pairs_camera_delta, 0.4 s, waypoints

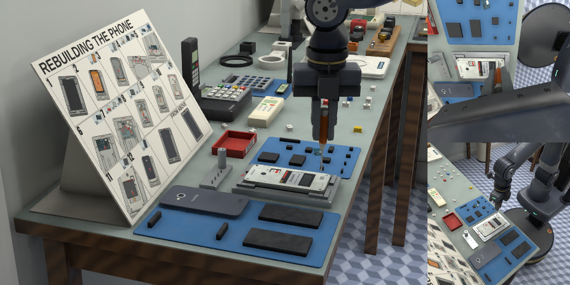R 191 -18 1138, 2 92 39, 100 0 -5, 13. Base. Camera 537, -2 -92 -39

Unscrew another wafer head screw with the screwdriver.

position x=+11 y=+3 z=-3 rotation rx=+0.9 ry=+44.5 rz=+19.5 grip=-13 | base forward=+0 left=+0 turn_left=+0.0
